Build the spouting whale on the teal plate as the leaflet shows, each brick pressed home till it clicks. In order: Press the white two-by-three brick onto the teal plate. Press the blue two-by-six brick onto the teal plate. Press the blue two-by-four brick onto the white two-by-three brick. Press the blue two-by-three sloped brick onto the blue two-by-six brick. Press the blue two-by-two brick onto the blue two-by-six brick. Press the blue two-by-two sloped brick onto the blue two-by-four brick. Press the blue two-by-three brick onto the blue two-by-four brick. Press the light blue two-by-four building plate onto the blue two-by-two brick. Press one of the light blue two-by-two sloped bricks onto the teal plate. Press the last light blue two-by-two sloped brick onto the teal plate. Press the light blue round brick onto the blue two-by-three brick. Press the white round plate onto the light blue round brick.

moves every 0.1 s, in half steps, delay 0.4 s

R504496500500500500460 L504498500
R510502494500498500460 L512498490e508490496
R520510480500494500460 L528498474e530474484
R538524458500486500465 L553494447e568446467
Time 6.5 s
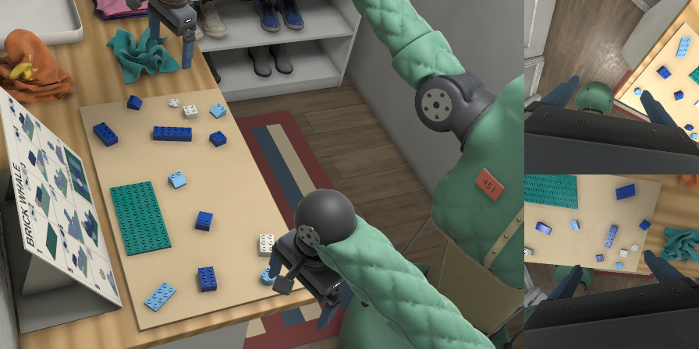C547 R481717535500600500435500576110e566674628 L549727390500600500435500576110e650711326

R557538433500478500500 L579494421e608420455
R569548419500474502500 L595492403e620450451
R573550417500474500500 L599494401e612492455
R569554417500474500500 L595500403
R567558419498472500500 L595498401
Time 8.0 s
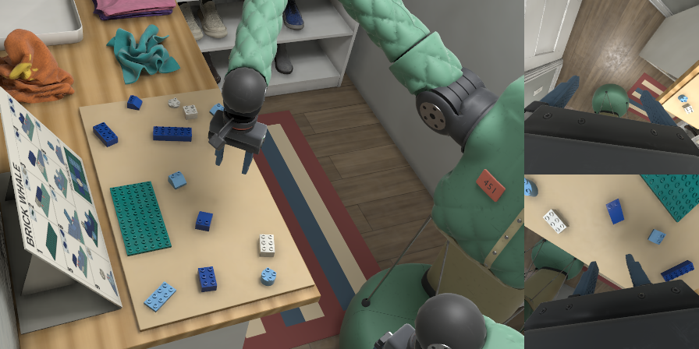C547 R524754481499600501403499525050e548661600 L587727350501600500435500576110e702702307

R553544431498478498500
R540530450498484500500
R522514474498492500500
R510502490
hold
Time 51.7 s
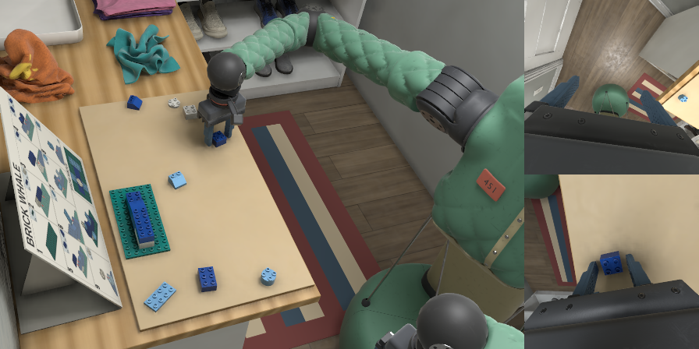C547 R513780536500600500421500439050e575757640 L587727350501600500435500576110e702701307

hold
R504482500
R504456498
R504452498
R504474498
R504492500
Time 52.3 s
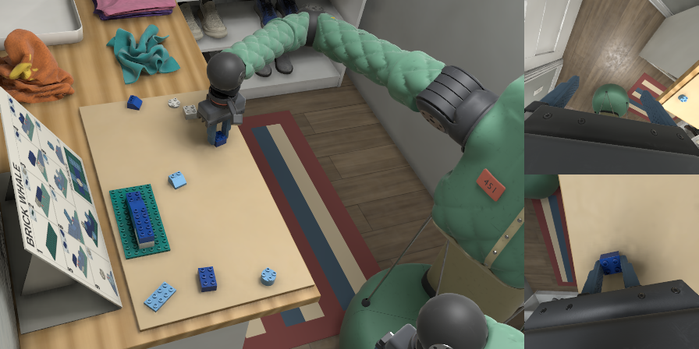C547 R513779536500600500421500439030e575757640 L587727350501600500435500576110e702701307

hold
hold
R492480486500502502500
R478468466500506502500
R457474442500510500500
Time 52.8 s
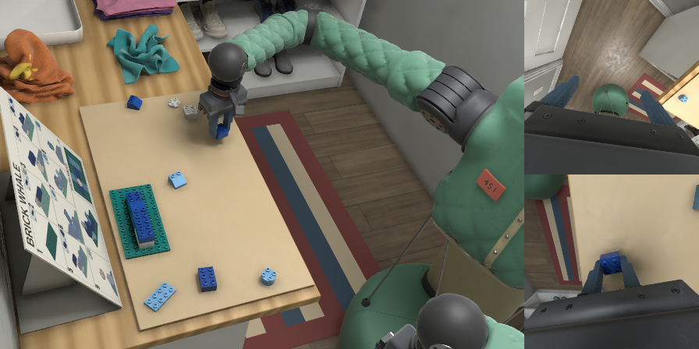C547 R513773535500600500421500439030e574756640 L587727350501600500435500576110e702701307

R441488423500512500500
R431494413500514500500
R431494411498514502500
R431494411498514502500e423352419
R431494409498514502500e425366403
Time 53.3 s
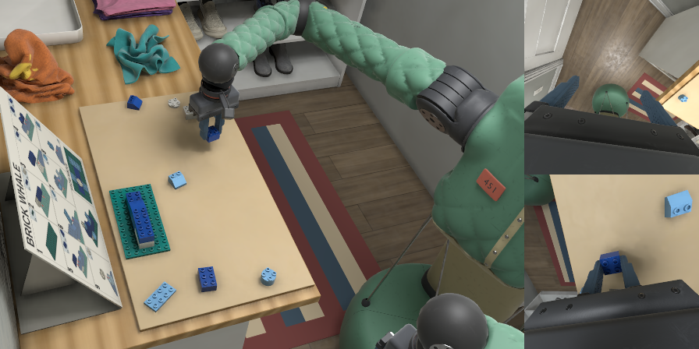C547 R504769524500600501417500445030e560738634 L587727350501600500435500576110e703701307

R429496407498516502500
R427496407498516502500
R429496411498514500500
R435498417500512500500e447438383
R451506434500510502500
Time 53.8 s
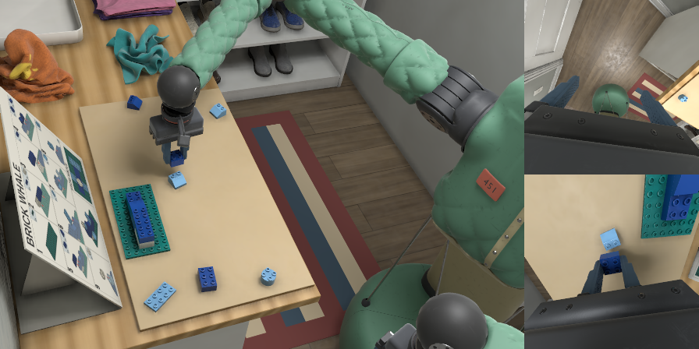C547 R484769499500600501410500457030e541702612 L587727350501600500435500576110e702701307

R472514454498508502500
R488508478
hold
hold
hold
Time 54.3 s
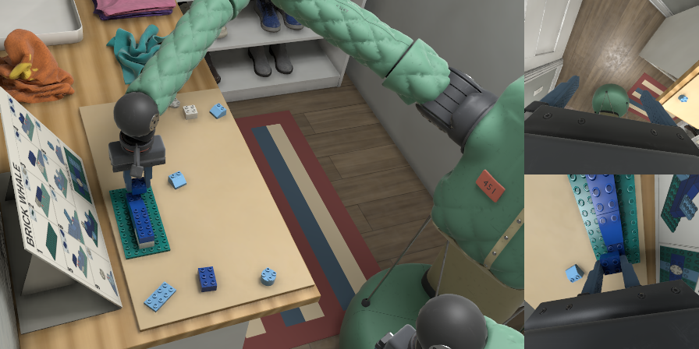C547 R469771480500600501406500467030e530687588 L587727350501600500435500576110e702701307

R504500498
R504504498
R504506502
R502502504
R500500500
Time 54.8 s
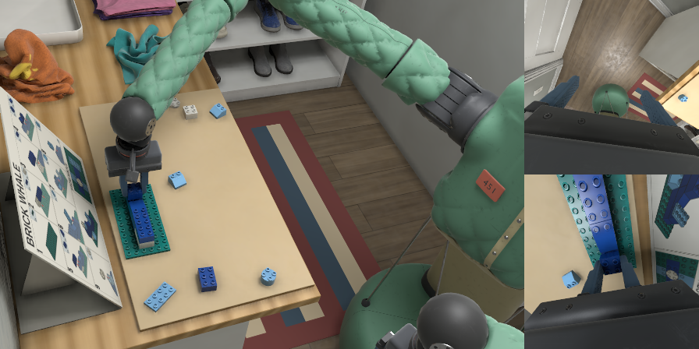C547 R468772479500600500406500467030e529687587 L588727350501600500435500576110e703701307

R500498496
R506498496
R510500500
R506500506
R502502508
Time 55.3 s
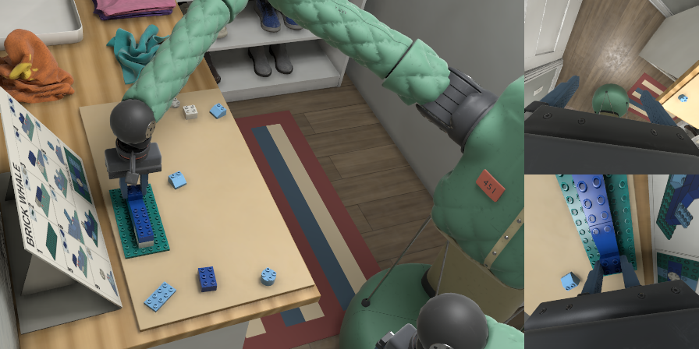C547 R468773478500600500406500467030e529687586 L588727350500600500435500576110e703701307

R500510506
R502518502
R502518502
hold
R502514502
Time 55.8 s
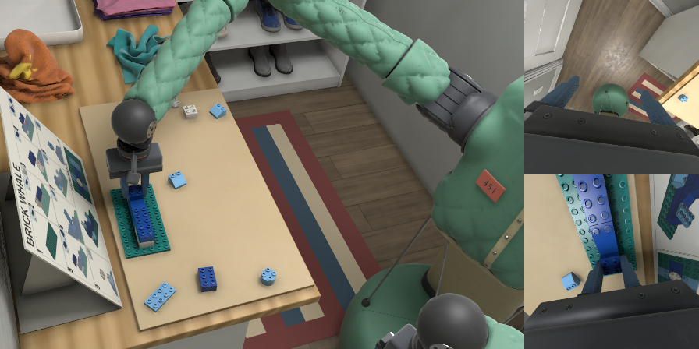C547 R469774479500600499406500467030e529688587 L588727350500600500435500576110e703701307

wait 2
R502506502
R502500502502500500514
R502498502
hold
R504494500
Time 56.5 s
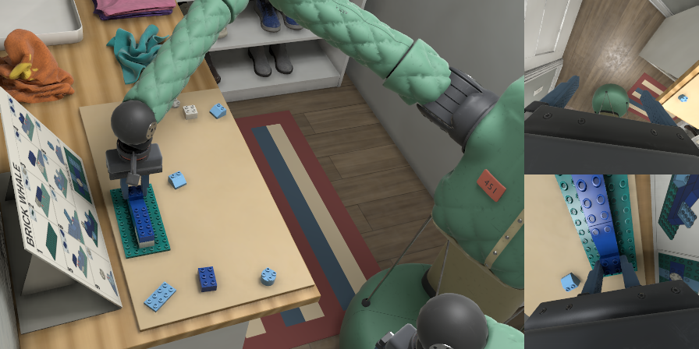C547 R469774479500600500406500467030e529688587 L587727350501600500435500576110e702701307

R504488500500500502506
R504470500
R502452506500498500500
R498456532500488500500
R495470562500476500500e514522542
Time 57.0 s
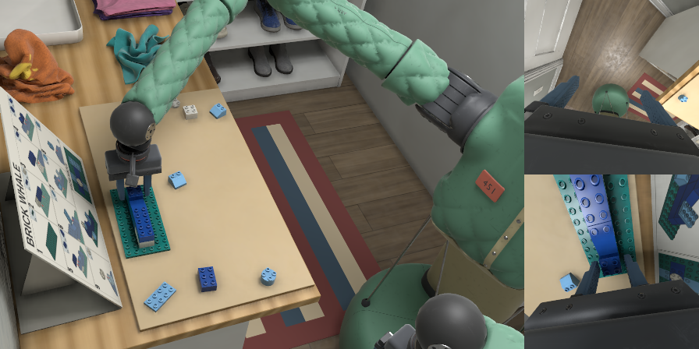C547 R469774479500600501406500467051e529687587 L587727350501600500435500576110e703701307

R491486594500464500500e521544562
R487496616500456500500e529556574
R485498628500452500500e535564578
R485496632500452500500e541568578
R485494628502452500500e539570566
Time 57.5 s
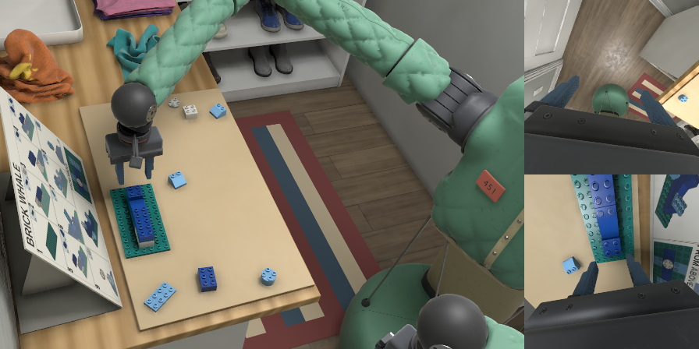C547 R468766488499600500411500455050e534691598 L587727350500600500435500576110e702700307

R485494630502452500500
R485496624502454500500
R485498624502452502500
R485504624502452502500
R483512620502456500500
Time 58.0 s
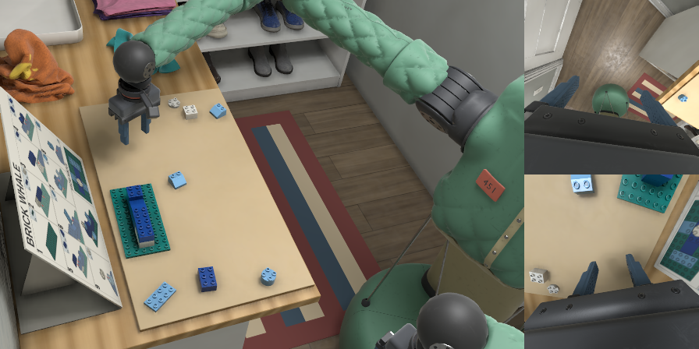C547 R463766523500600499439499420050e547714622 L588727350500600500435500576110e703701307

R487522592502466500500e522536518
R493528560502478500500
R498518530502488500500
hold
hold
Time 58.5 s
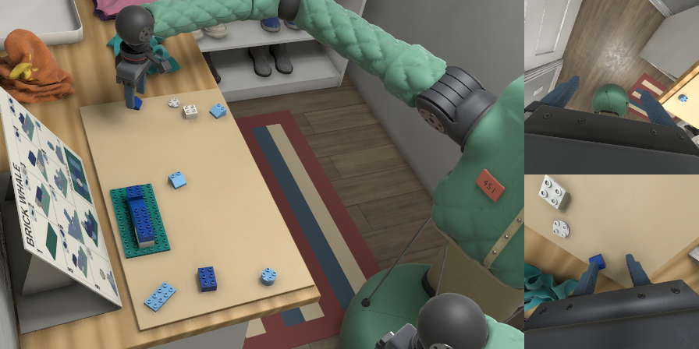C547 R458768556500600499477499403050e558735632 L587727350500600500435500576110e703701307

hold
R504514498
R504530496500502502500
R504534498
R502528498
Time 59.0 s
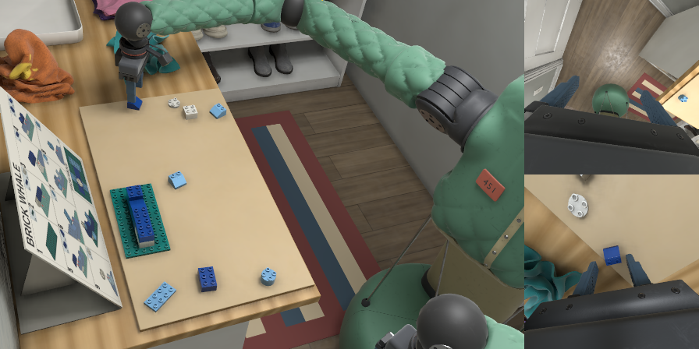C547 R458772562500600500485500401050e560736634 L587727350501600500435500576110e703701307

R502516500
R502502500
hold
R504496500500500500460
R504496500500500500460
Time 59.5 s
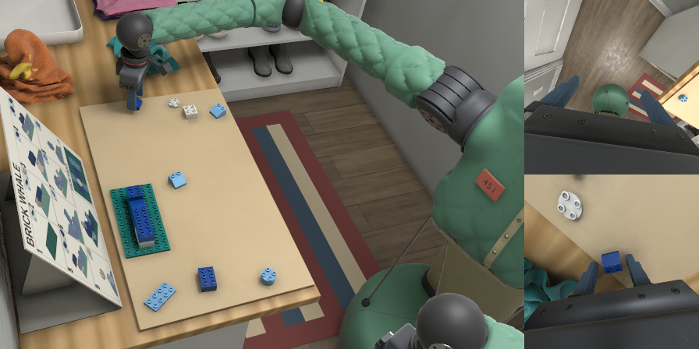C547 R458780561499600500484500401050e561738634 L587727350501600500435500576110e703701307

R502496500500500500460
R502496500500500500462
hold
hold
R502492500
